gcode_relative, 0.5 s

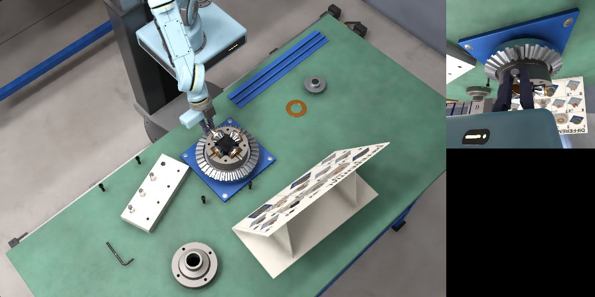R 473 -218 95, 34 0 -94, 0 100 0, 13. Base. Camera 1175 -712 1453, -39 30 -87, 66 75 -4

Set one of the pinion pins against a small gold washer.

G91 G1 X4.4 Y0.0 Z-1.1 A0.1 B-0.8 C0.0 S8.5
